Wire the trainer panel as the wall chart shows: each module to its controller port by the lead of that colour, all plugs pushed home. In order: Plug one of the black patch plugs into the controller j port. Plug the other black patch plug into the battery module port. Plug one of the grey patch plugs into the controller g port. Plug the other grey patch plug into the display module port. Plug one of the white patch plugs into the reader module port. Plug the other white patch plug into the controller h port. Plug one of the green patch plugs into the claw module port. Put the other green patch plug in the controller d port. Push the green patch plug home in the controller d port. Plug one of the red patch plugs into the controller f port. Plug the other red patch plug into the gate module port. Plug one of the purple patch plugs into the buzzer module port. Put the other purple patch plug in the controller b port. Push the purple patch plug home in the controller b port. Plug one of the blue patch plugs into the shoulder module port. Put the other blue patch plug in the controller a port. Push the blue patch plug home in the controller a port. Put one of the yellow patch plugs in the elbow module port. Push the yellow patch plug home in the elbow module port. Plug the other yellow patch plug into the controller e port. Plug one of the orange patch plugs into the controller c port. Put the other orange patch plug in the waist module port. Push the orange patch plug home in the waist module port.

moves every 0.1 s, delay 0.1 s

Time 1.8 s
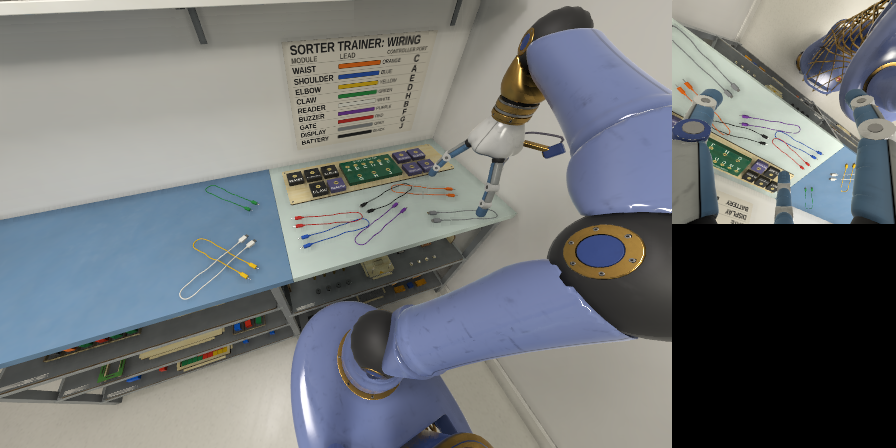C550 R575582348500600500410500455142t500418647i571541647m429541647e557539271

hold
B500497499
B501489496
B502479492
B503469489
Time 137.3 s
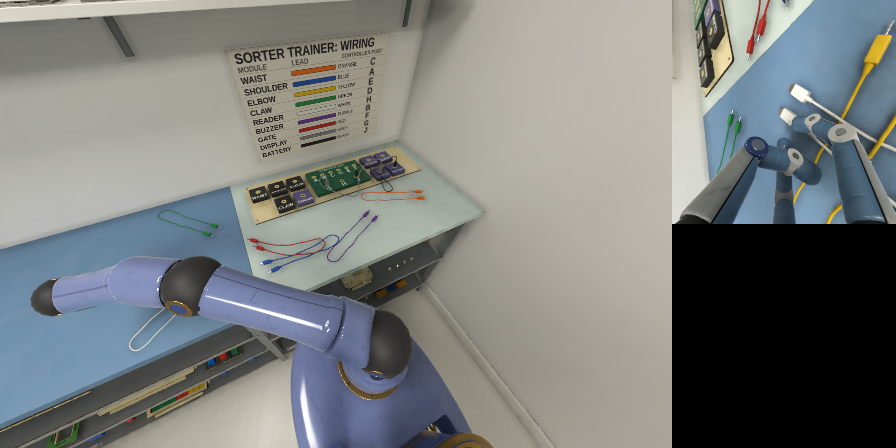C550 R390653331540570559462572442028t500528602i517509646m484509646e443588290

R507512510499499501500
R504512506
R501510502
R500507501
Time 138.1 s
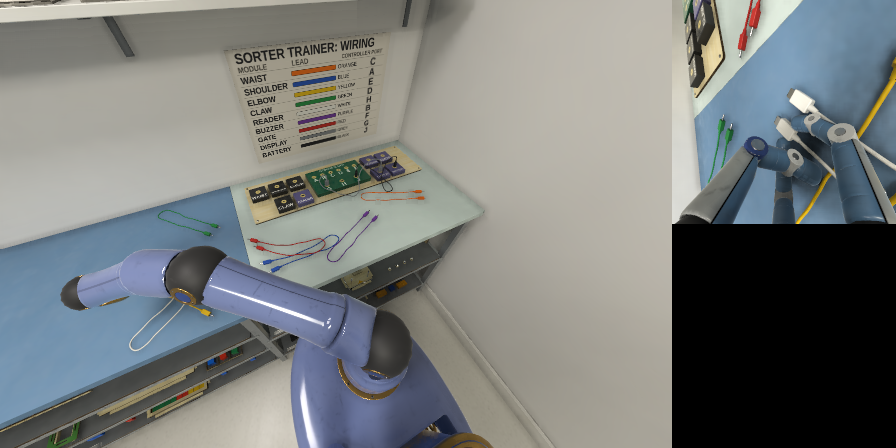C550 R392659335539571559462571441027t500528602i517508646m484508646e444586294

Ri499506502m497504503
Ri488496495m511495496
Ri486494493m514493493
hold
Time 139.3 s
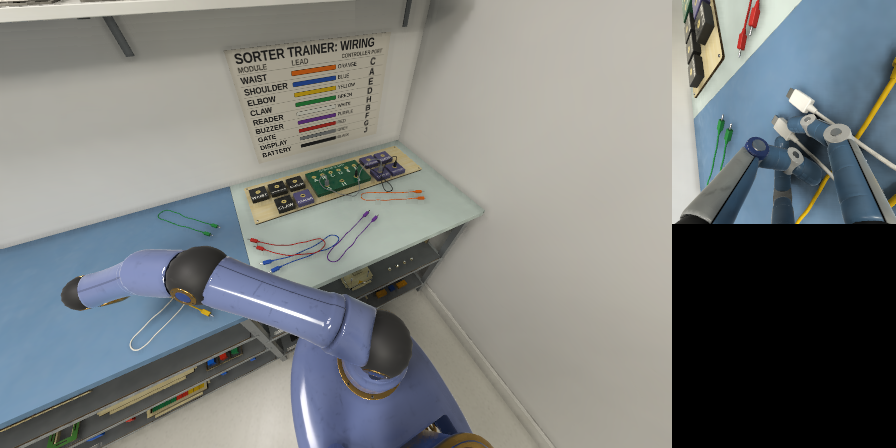C550 R392660335539571559462571441023t500528602i514505645m486505645e444586294

Rt500500498i486495492m514495492
hold
Ri486496492m515496491
Ri487499494m514499494
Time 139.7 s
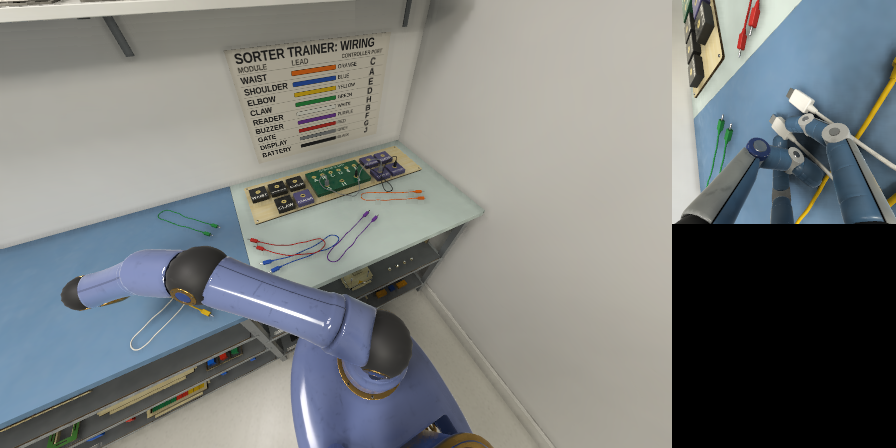C550 R392660335539571559462571441022t500528601i513502644m486502644e444586294

hold
Rt500500501
hold
hold
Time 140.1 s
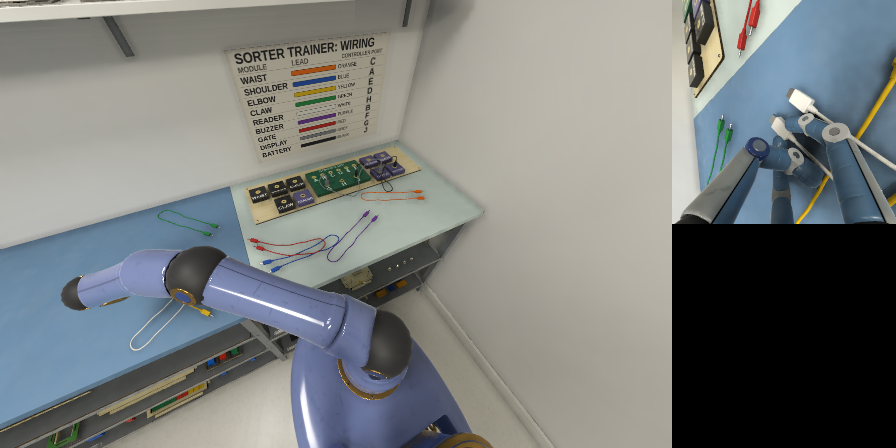C550 R392660335539571559462571441022t500528601i513502644m486503645e444586294

hold
hold
R500487498
R500472495
R500459491501497499500
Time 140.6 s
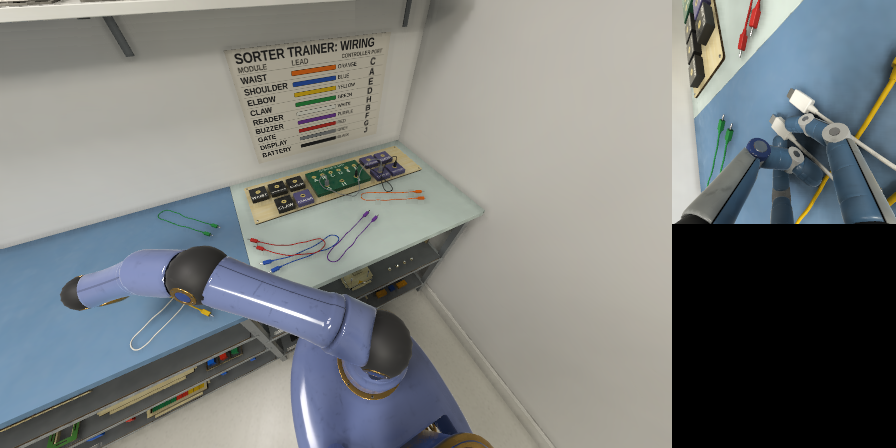C550 R392658334539571559462571441022t500528601i513502644m485503645e445585293

R501452489503494498500
R502448489506491497500
R503447490508488496500
R502448489509485495500
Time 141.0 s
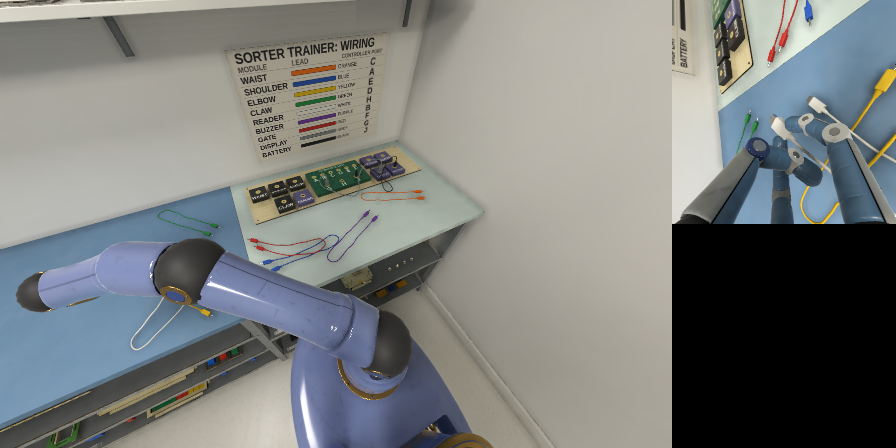C550 R392639331535567565468574441022t500528601i513502644m486503645e449574289

R501449489510484496500
R501450489510484497500
R501450490510484497500
R502450490510484497500
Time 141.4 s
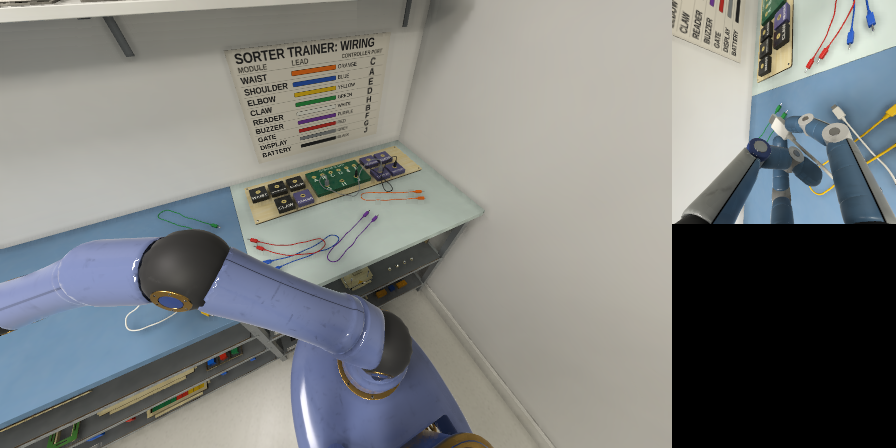C550 R393617326521556580485583446022t500528601i513502644m485503645e458560283

R502450490511484498500
R500450491511485499500
R499450492511484500500
R500450493511484500500
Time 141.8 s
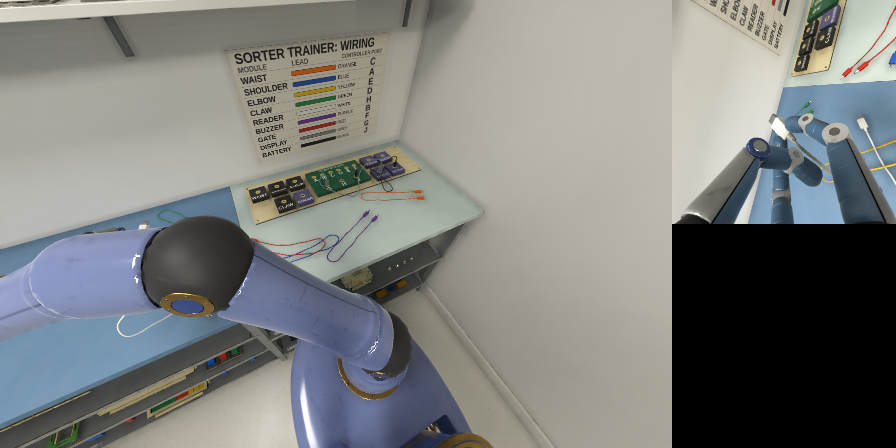C550 R393595323502542591499591458022t500528601i513502644m486503645e469549278

R502450493511484501500
R501450493510484502500
R500450493510484502500
R499450493510484503500
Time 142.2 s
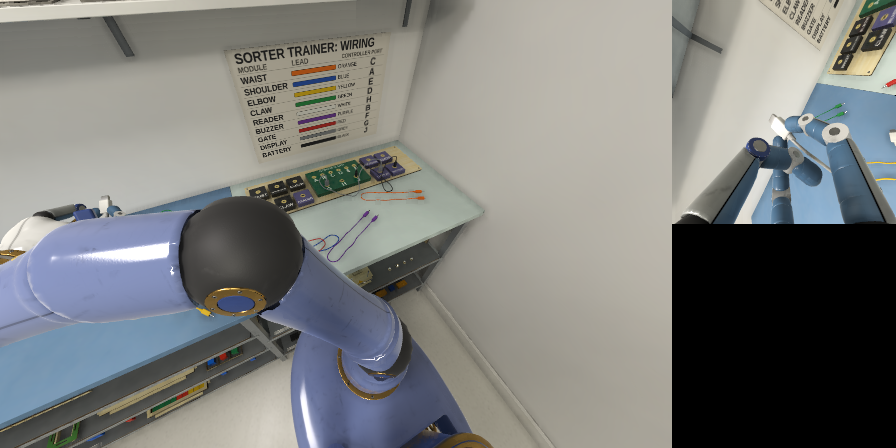C550 R392574320480528594506596472022t500528601i513502644m486503645e483540276

R498452493510484504500
R500452493510483504500
R501453492510483504500
R502453493509484505500
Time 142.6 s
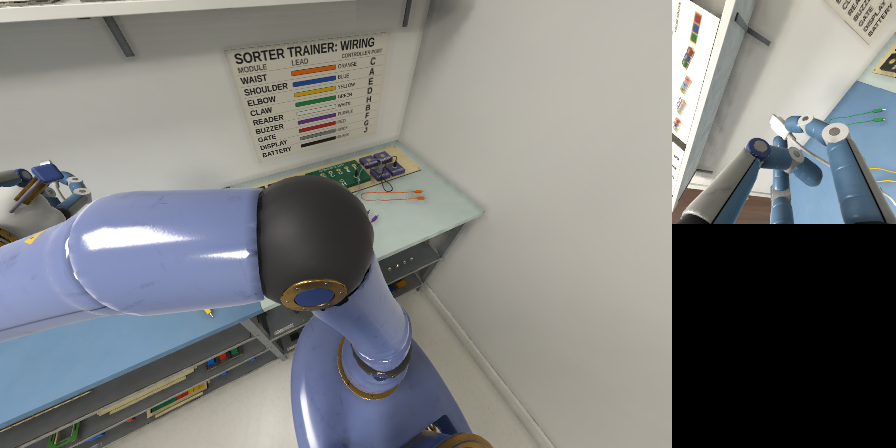C550 R391553317457513589506599488022t500528601i513502644m486503645e498534275

R501453494508484506500
R502451495508484506500
R502448495507485506500
R501447496505489505500
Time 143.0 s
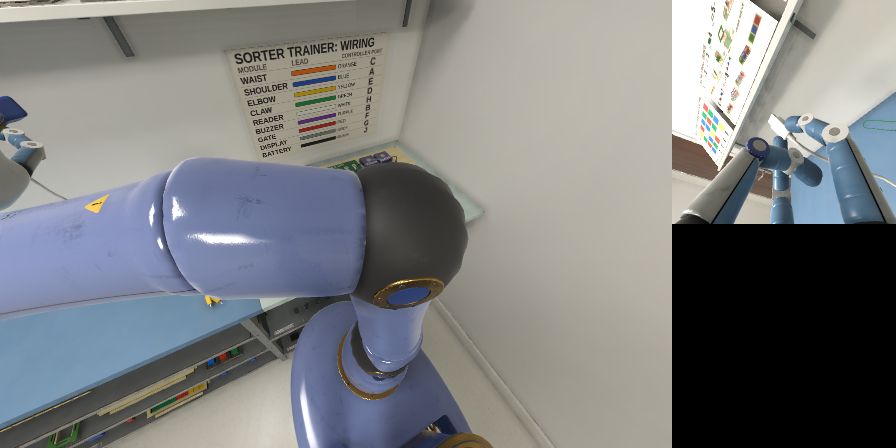C550 R391532314437499578500600501022t500528601i513502644m486503645e511531274

R500448497504493504500
R499456498502496502500
R500467499
R501482500
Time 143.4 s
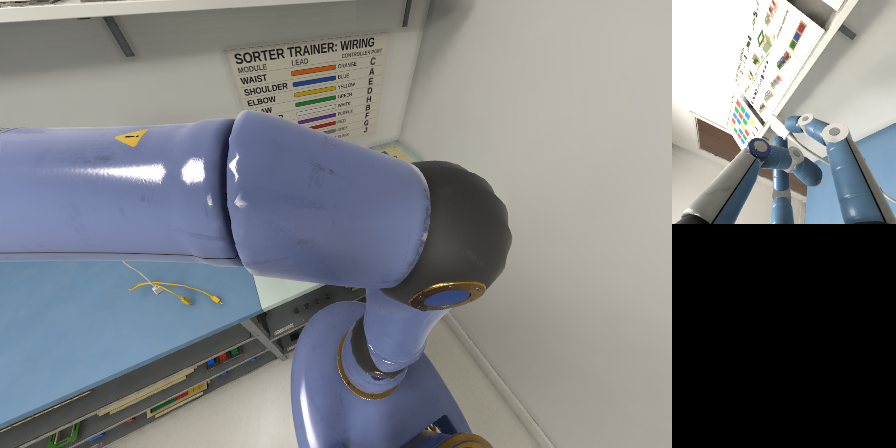C550 R391511312429492570494600506022t500528601i513502644m486503645e515531274

hold
hold
hold
hold
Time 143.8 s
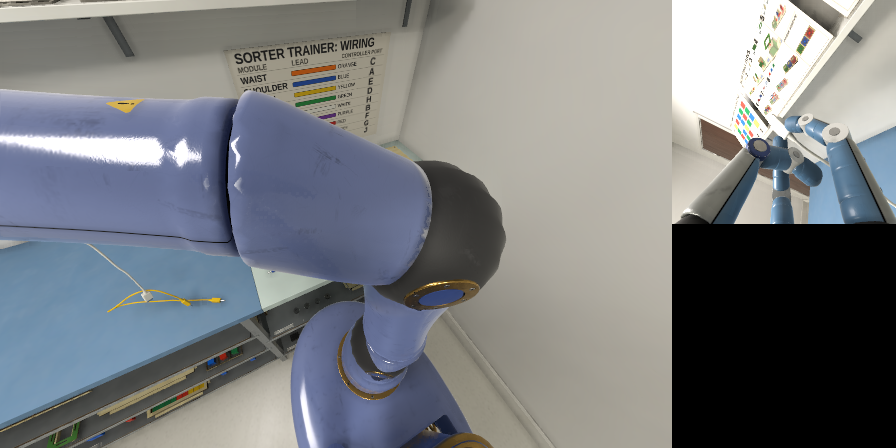C550 R391507312429492570494600506022t500528601i513502644m486503645e515531274

hold
hold
hold
hold
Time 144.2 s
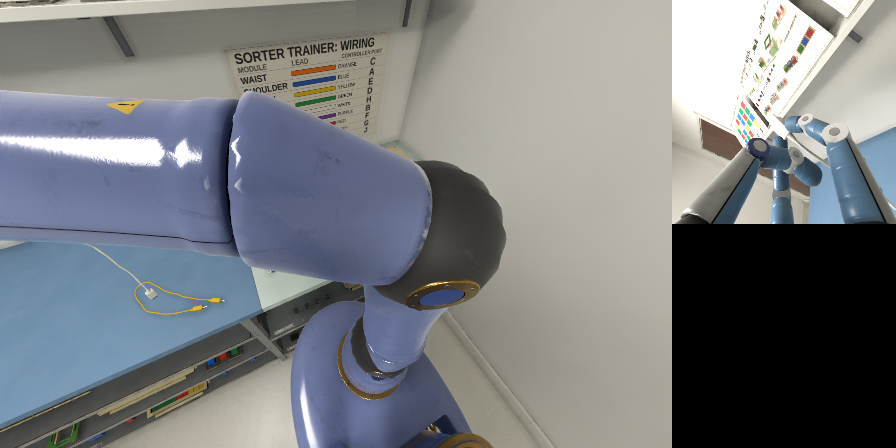C550 R391507312429491570494600506022t500528601i513502644m486503645e515531274

hold
hold
hold
hold
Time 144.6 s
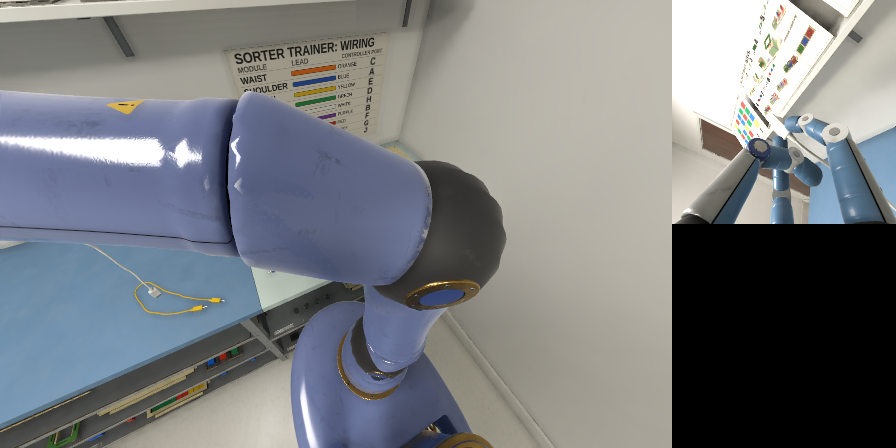C550 R391507312429491570494600506022t500528601i513502644m486503645e515531274

hold
hold
hold
hold
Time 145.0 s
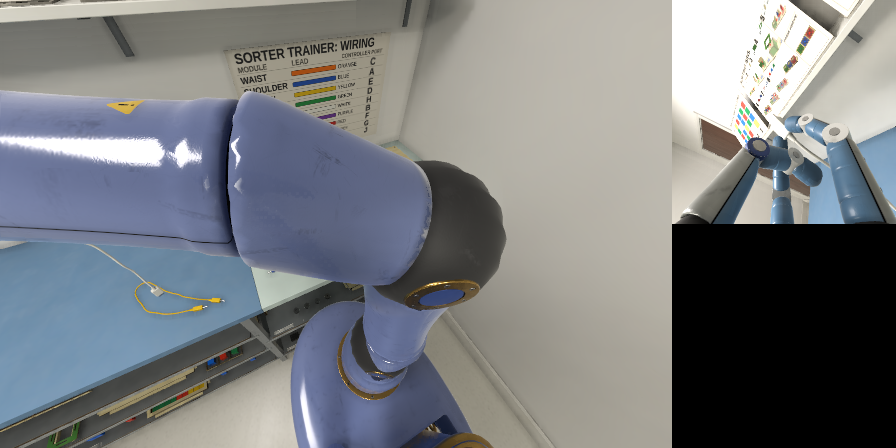C550 R391507312429491570494600506022t500528601i513502644m486503645e515531274

hold
hold
hold
hold
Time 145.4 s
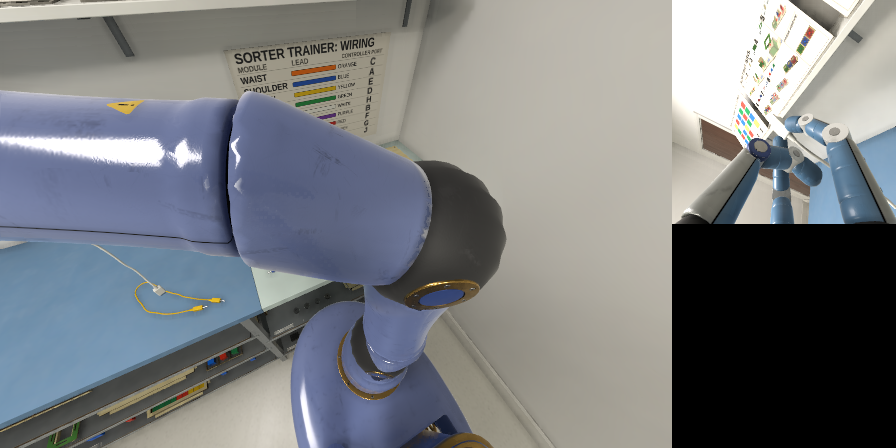C550 R391507312429491570494600506022t500528601i513502644m486503645e515531274

hold
hold
hold
hold
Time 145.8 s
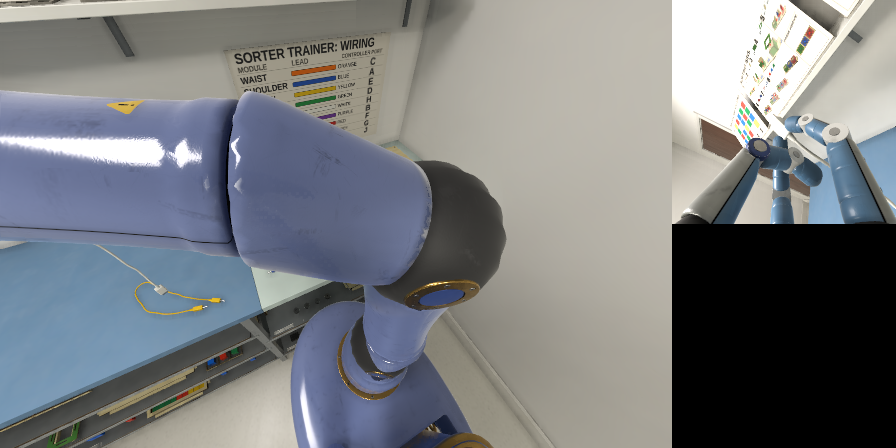C550 R391507312429491570494600506022t500528601i513502644m486503645e515531274

hold
hold
hold
hold
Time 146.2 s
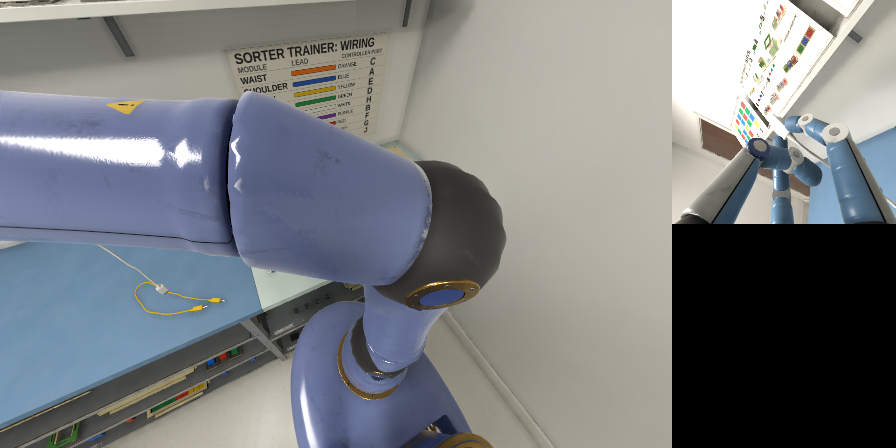C550 R391507312429491570494600506022t500528601i513502644m486503645e515531274

hold
hold
hold
hold
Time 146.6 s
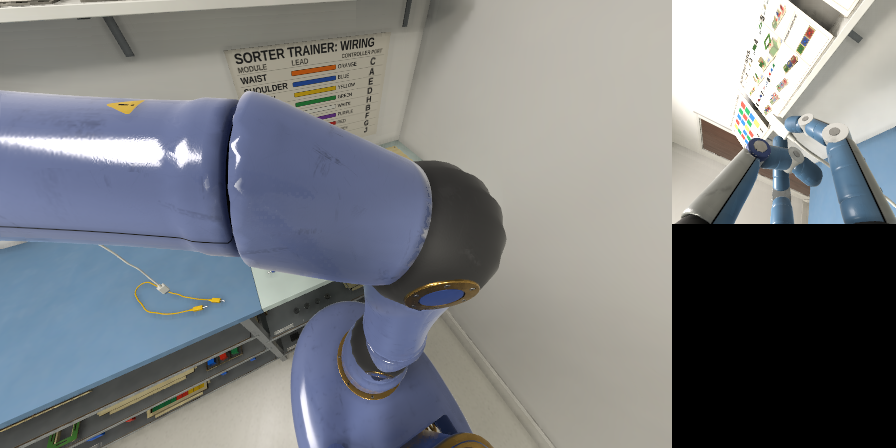C550 R391507312429491570494600506022t500528601i513502644m486503645e515531274

hold
hold
hold
hold
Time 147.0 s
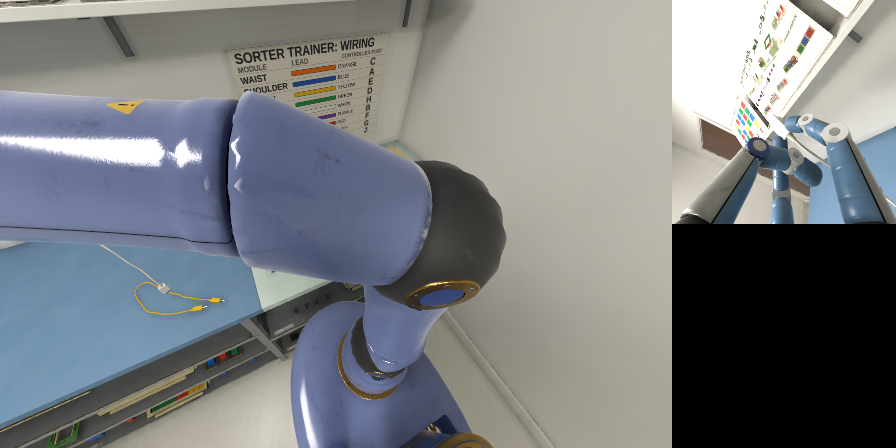C550 R391507312429491570494600506022t500528601i513502644m486503645e515531274

hold
hold
hold
R509509505500500501500
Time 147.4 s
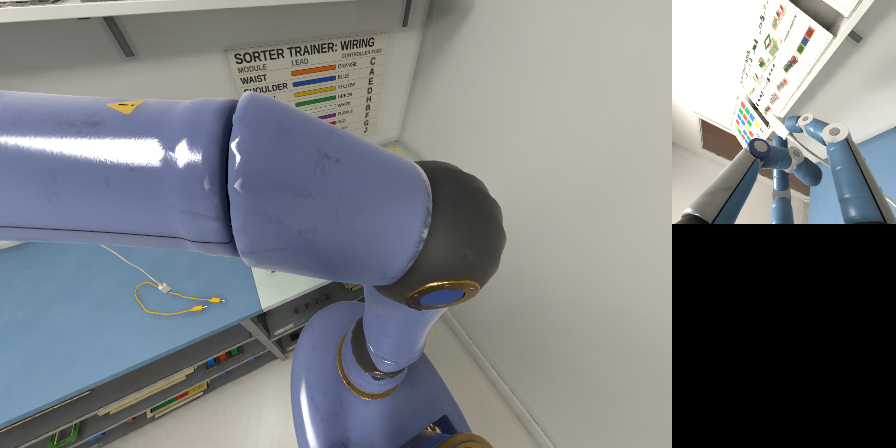C550 R391507312429491570494600506022t500528601i513502644m486503645e515531274

R518520509498501503500
R525531512495503507500
R524540512492505510500
R519541511490506513500
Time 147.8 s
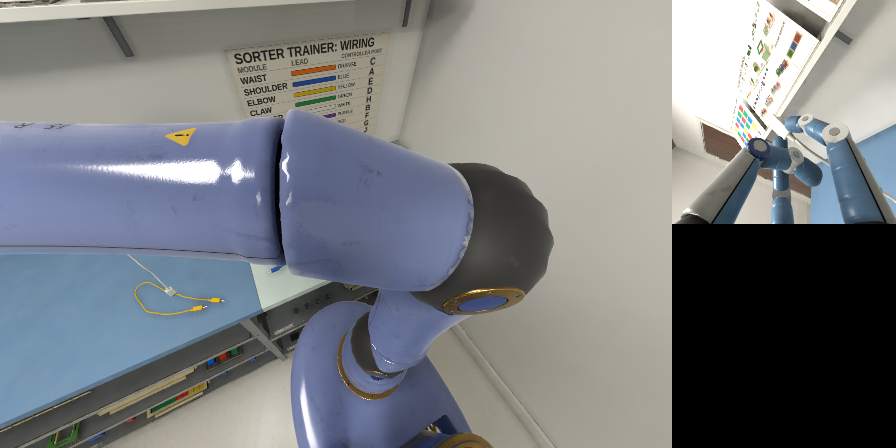C550 R397515315430490571489599503022t500528601i513502644m486503645e521531273

R514536511489506515500
R511532511488506515500
R511531511488507515500
R511529511488507515500
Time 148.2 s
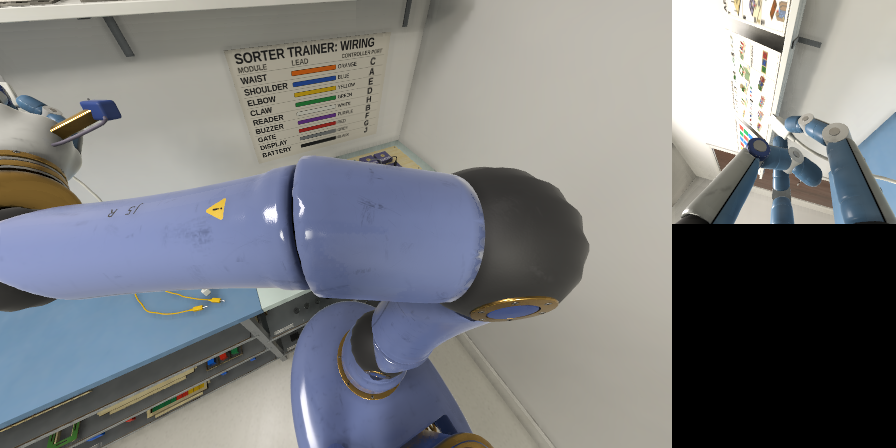C550 R404530320438488578468594490022t500528601i513502644m486503645e524531272

R510528512488506514500
R511528513488506514500
R512528514489507515500
R511527515489507515500
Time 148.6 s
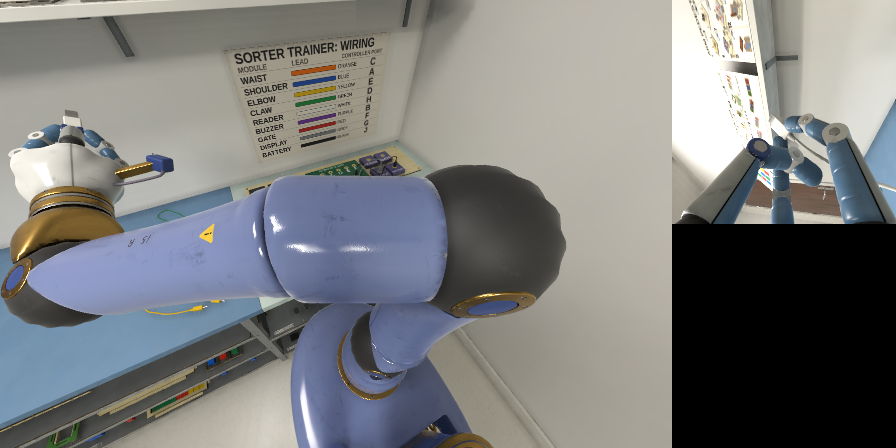C550 R409543325448489585448583478022t500528601i513502644m486503645e521531273

R511526516488507515500
R512525517488507515500
R512525518489506515500
R512523520489506515500
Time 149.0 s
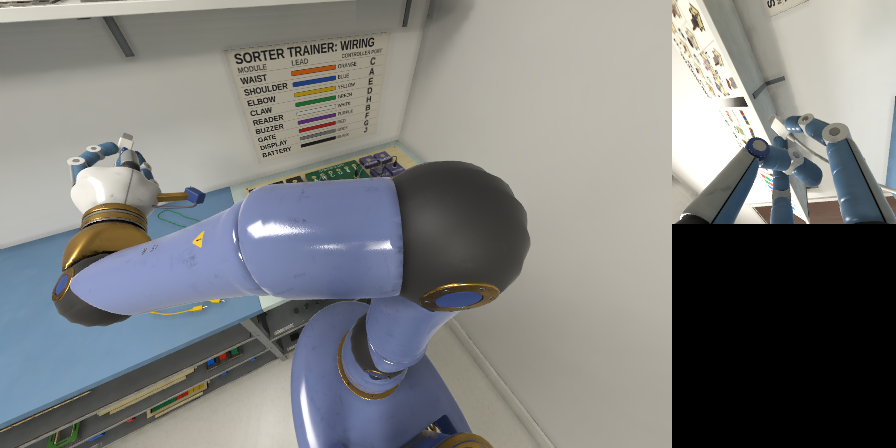C550 R414554332458493591429564472022t500528601i513502644m486503645e517531274

R513521521488506515500
R513521521488507514500
R514520521489507514500
R514520521489506515500
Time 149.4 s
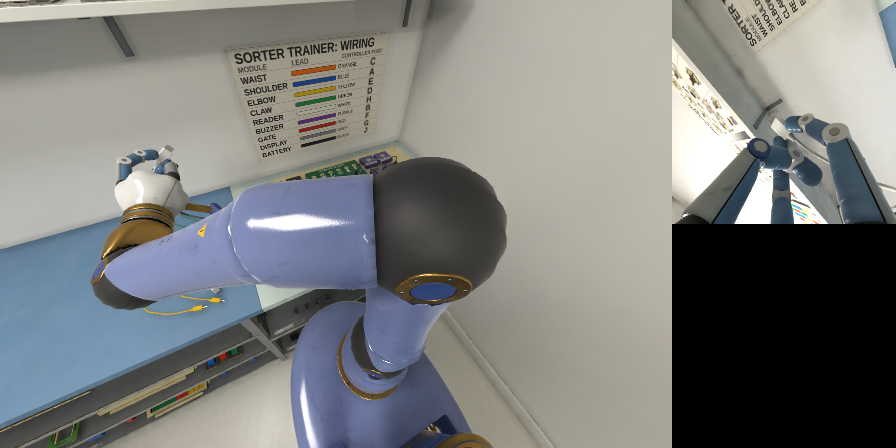C550 R419563340467500594415542470022t500528601i513502644m486503645e515531275

R514520521489506515500
R514521524488506515500
R514521526488506515500
R515519526488506515500
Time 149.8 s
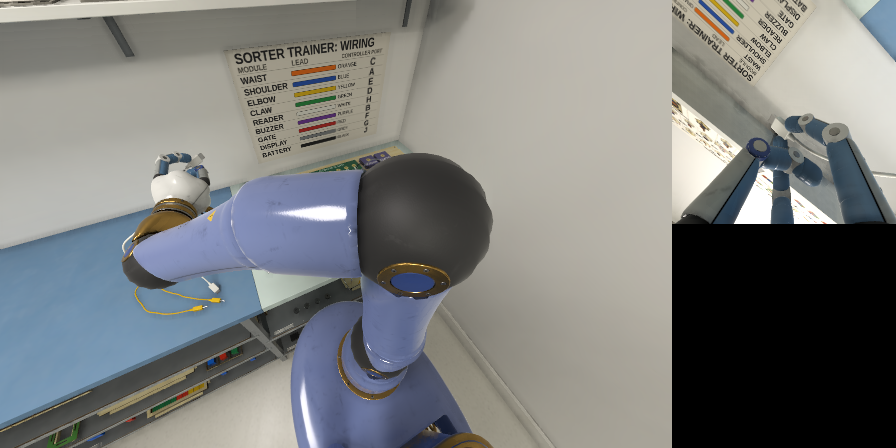C550 R425572350475510596405518473022t500528601i513502644m486503645e514531276

R515518525489506515500
R515517525489506515500
R515516524488506515500
R517515525488506515500
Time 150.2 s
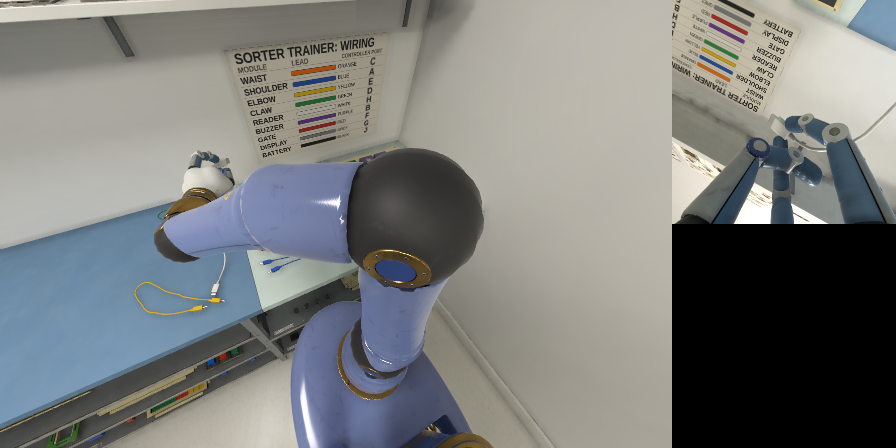C550 R432581361480520596402492481022t500528601i513502644m486503645e513531278

R517515526489506515500
R517515526489506514500
R517514525489505515500
R517514524489505515500
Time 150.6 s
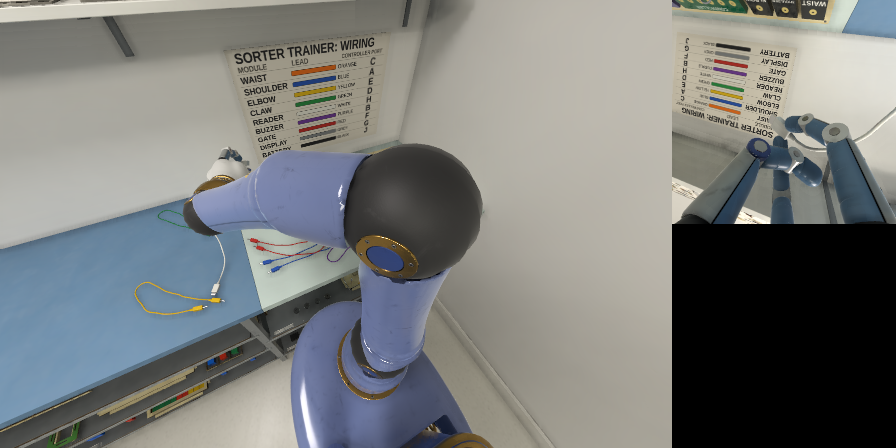C550 R439587372483532593405469493022t500528601i513502644m486503645e514531279

R516514524488506515500
R515515525488506515500
R516515525489506515500
R517515524489506515500
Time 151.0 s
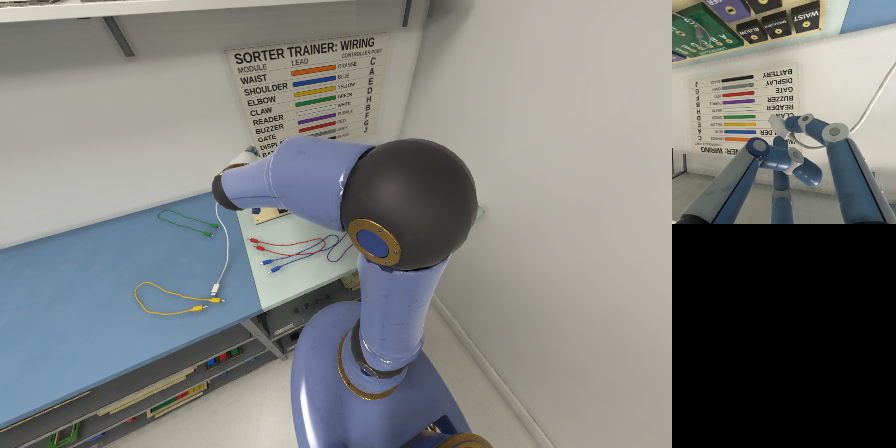C550 R445594382482543588415449508022t500528601i513502644m486503645e513531281

R517515524489505515500
R516515524489505515500
R515517525489506515500
R515519525488506515500
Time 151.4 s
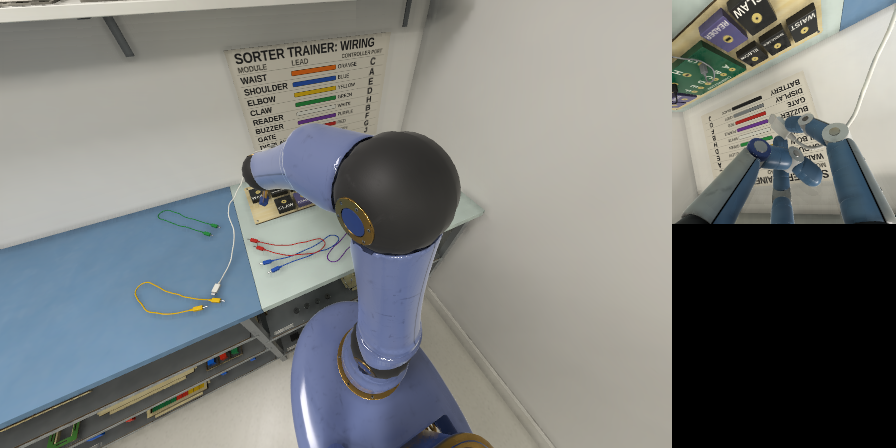C550 R452601392479553582429434524022t500528601i513502644m486503645e512532285

R516520524488506515500
R516519524489506515500
R514521524490505515500
R514524523489505515500
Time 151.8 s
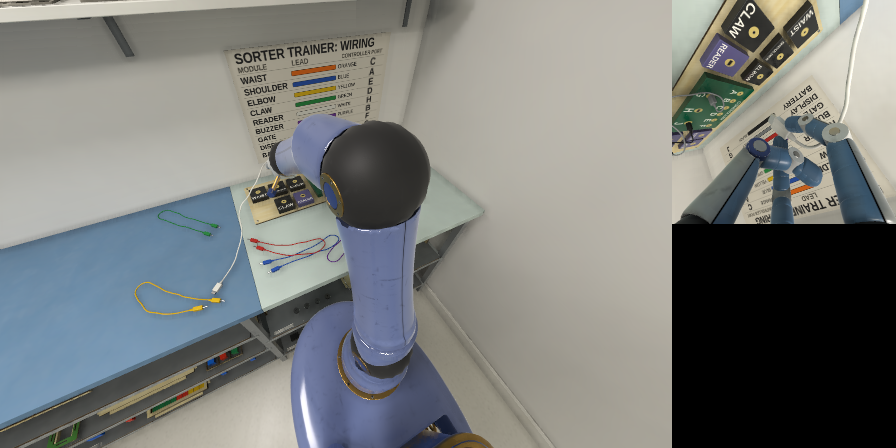C550 R458609403474561575447426542022t500528601i513502644m486503645e509533293

R514527522489506515500
R511536519490506515500
R507545516491504513500
R506551512494502508500
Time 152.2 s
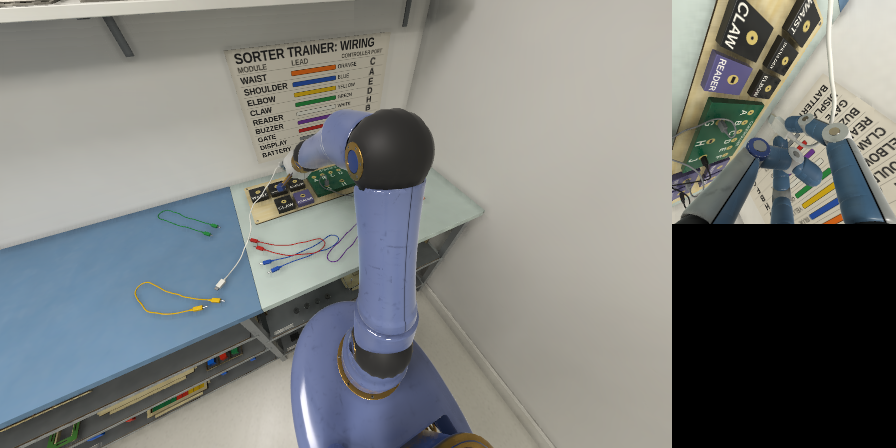C550 R463621412466566568468425557022t500528601i513502644m486503645e516538308

R505551508498501504500
R501543503
R501532501500500500500
R501517499
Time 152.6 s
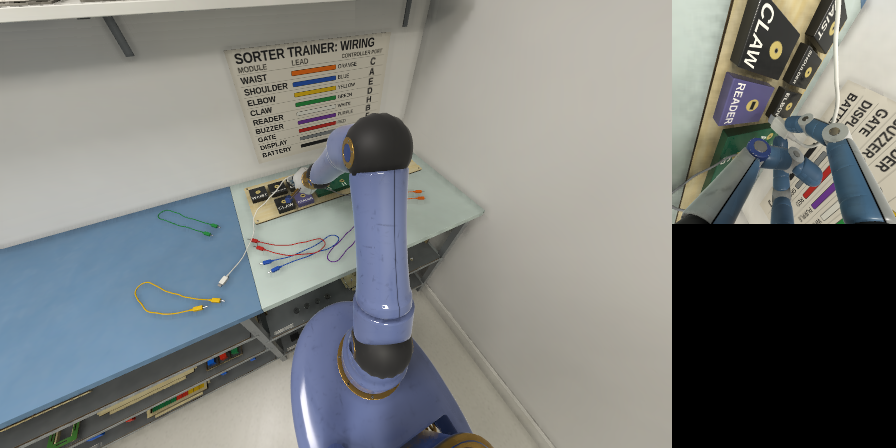C550 R465641416462566565475425562022t500528601i513502644m486503645e514545321

hold
hold
hold
hold
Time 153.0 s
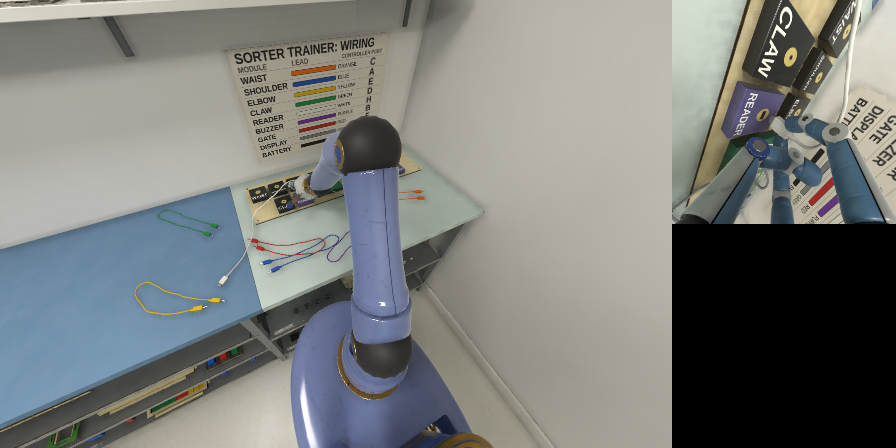C550 R465646416463566565475425562022t500528601i513502644m486503645e512547323

Rt500500501i485497492m515496492
Rt500499498
hold
Rm515498493
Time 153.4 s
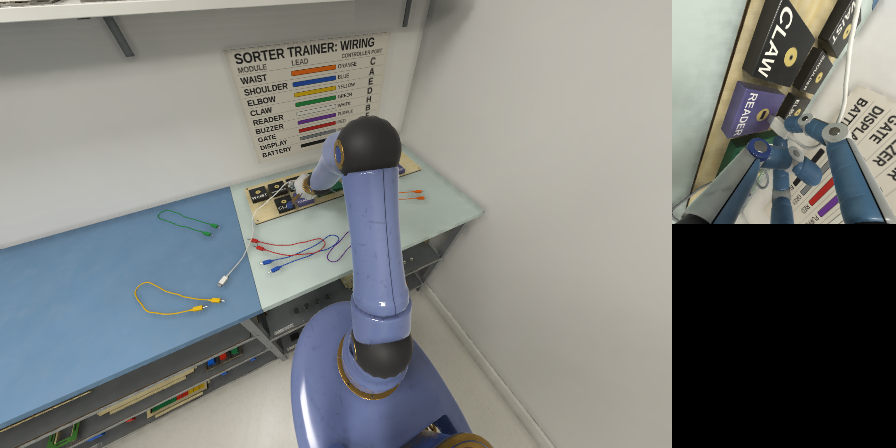C550 R465646416463566565475426562021t500528601i513501644m486502645e512547323

hold
Ri485499493
hold
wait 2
R503502501501501501500
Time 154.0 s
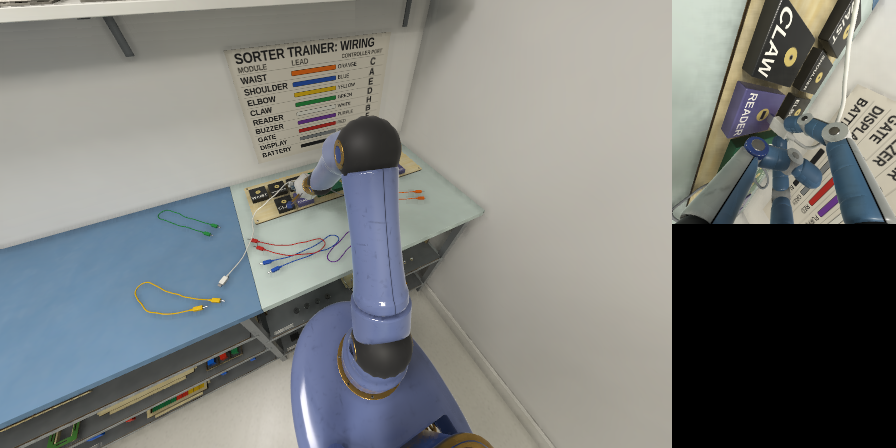C550 R465646416463566565475426562021t500527599i513501644m486502644e512547323

R505505503502502502500
R504506502
R502505501
R501504500501500500500
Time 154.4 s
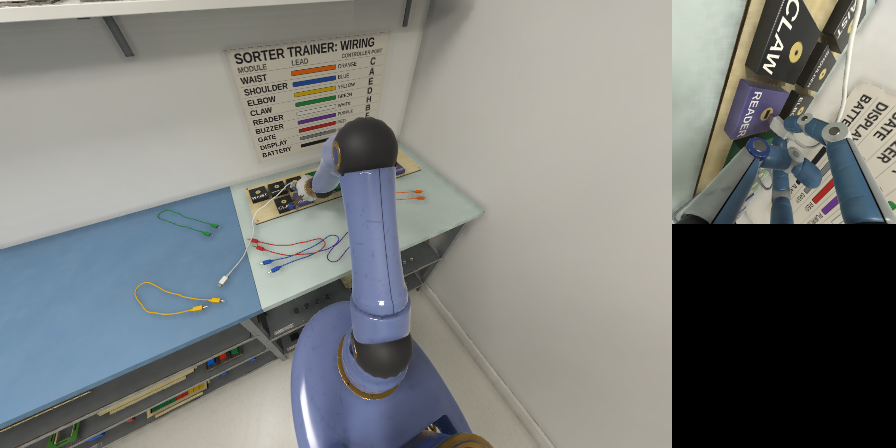C550 R467647417463565567477424561021t500527599i513501644m486502644e511547324

R501504500
R501503500
R501502501
R501503501
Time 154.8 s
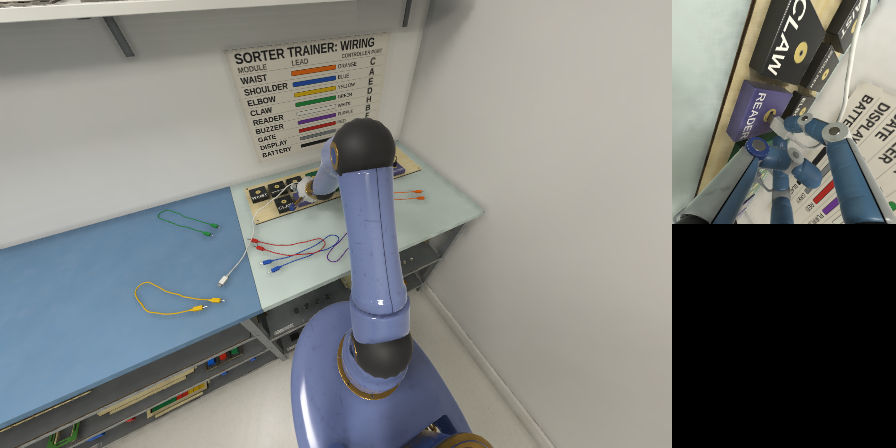C550 R467649417463564567477424560021t500527599i513501644m486502644e510548325

hold
hold
hold
Ri489500498m510499499
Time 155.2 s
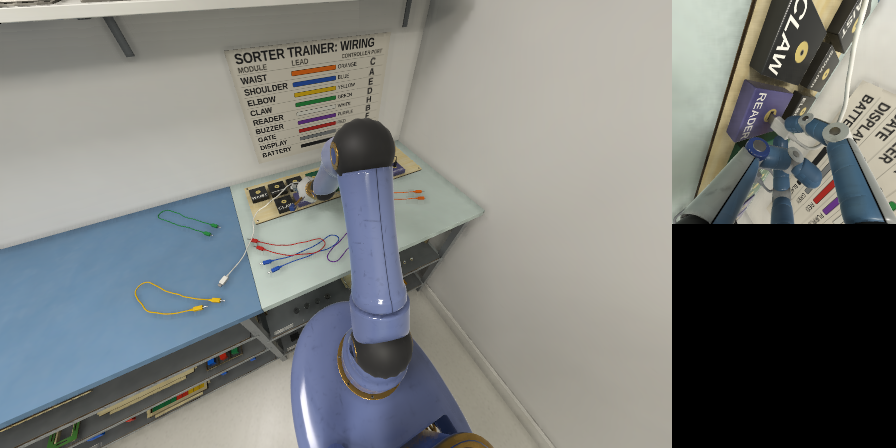C550 R467649417462564567477423560021t500527600i513502644m486503644e510548325

Rt500500499i485497492m515496492
hold
R500501500
Rt500500501m514497493
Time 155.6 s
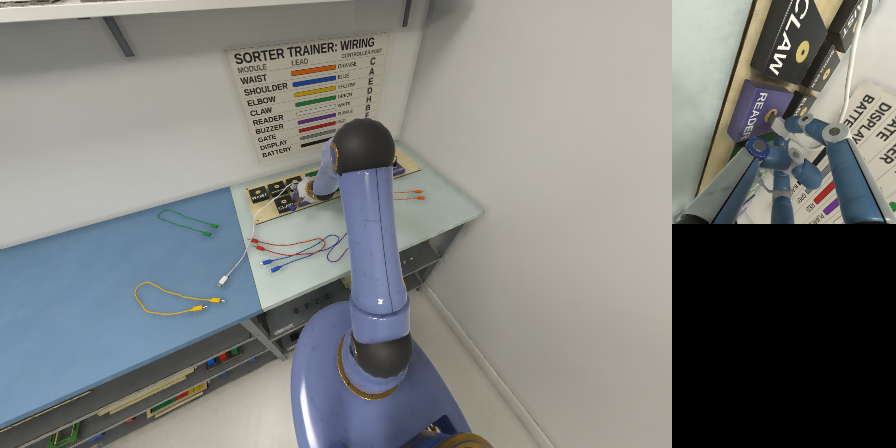C550 R467649417463564567477423560020t500527599i513502644m487503644e510548325

R500501500
Rt500501502i485499493
hold
hold
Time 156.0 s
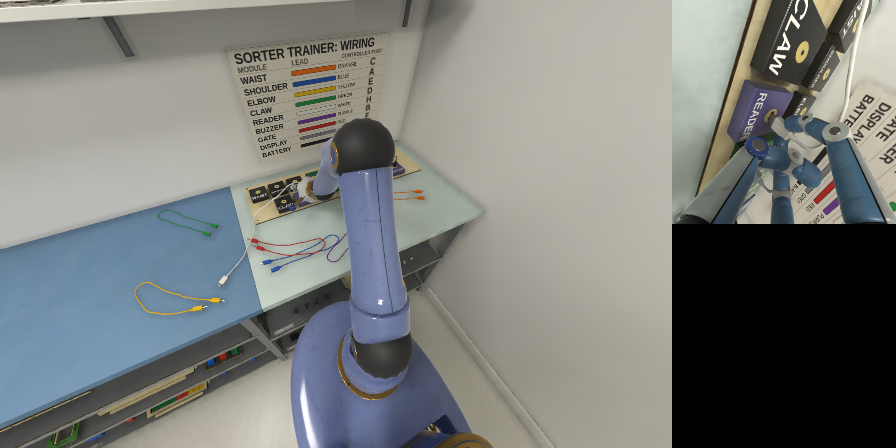C550 R467649417463564567477423560021t500528600i514501644m486503644e510548325

R500498500
R500495500
R499494500
R499495499
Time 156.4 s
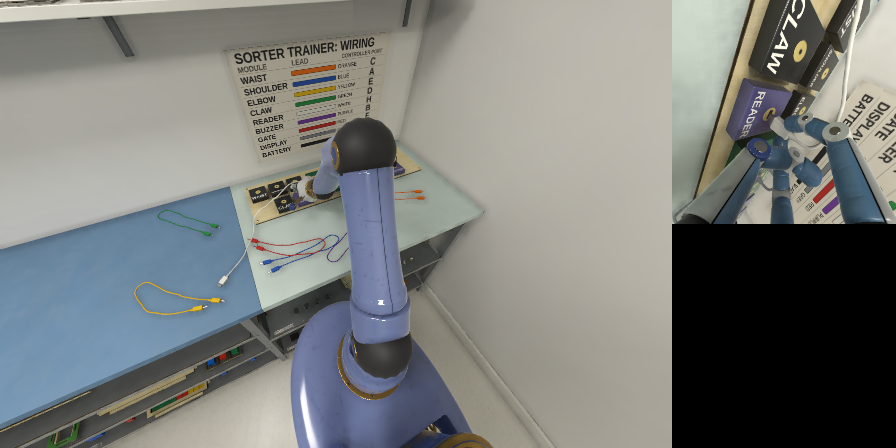C550 R467648417463564567477424560021t500528601i514501644m486503645e510548325

R499499499499500499500
R499502499
R499504499500500500500
R500505499
